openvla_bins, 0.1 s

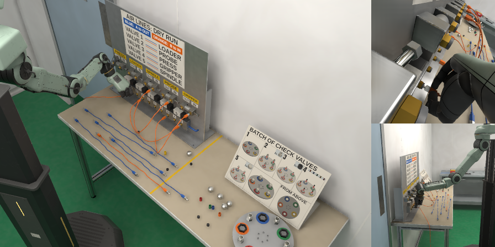R -351 -174 2180, 10 57 82, 74 51 -44, 0, tips 23 42 129, 25 67 131, 8 55 76, -14 52 68. Base. Camera 1464, 0 -71 -70

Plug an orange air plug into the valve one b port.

129 127 129 128 128 128 0 128 128 128 128 128 128 128 128 128 128 128 128 128 128 128
